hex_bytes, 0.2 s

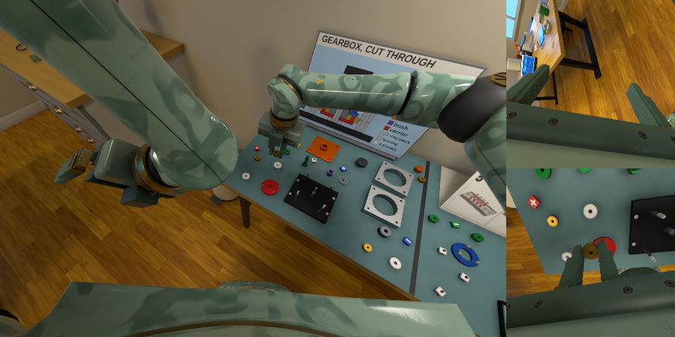R 71 426 350, -2 100 2, 89 2 -45, 21. L -232 265 145, -85 53 7, 53 83 17, 110. Base. Camera 1311, 0 83 56, 100 0 0

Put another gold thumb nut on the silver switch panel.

7DFA5E8137FE80069FFFF800800800800800800000800800800
